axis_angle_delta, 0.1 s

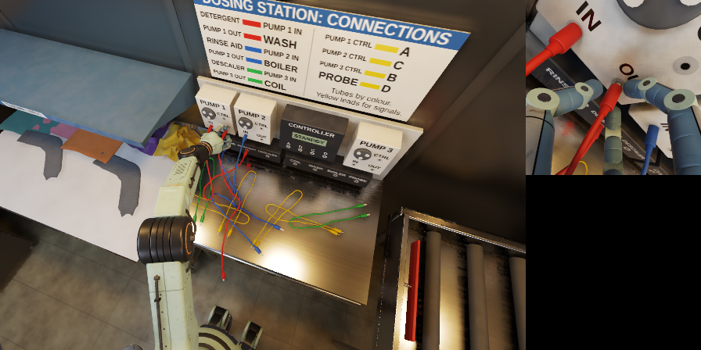R 735 276 1086, 88 3 -48, 23 -90 36, 25, tips 0 -21 147, 17 10 146, -18 10 147. Base. Camera 199 -141 1909, 44 20 -88, 38 -93 -2

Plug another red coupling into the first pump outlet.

position: -0.1 0.0 -0.2; rotation: 0.01 -1.00 0.00 2.2; gripper: 2.5; thumb: 0.0 0.0 0.0; index: 0.1 0.0 0.0; middle: 0.0 0.0 0.0
base: 0.0 0.0 0.0
